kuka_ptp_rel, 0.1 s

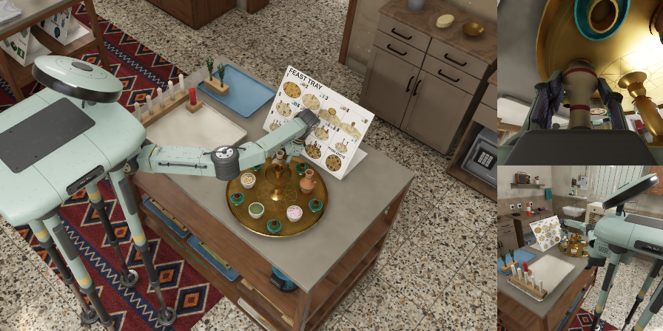R joints 65 99 -98 60 -67 106 -147, 690 -322 849, -30 23 -93, -60 -80 -1, 59. Torso joints 619. Base. Camera -315 -1086 2377, 46 43 -78, 69 -73 1

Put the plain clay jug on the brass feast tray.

PTP_REL {A1 -0.02, A2 -0.01, A3 0.00, A4 -0.05, A5 -0.01, A6 0.01, A7 -0.02}
GRIP(72.9)
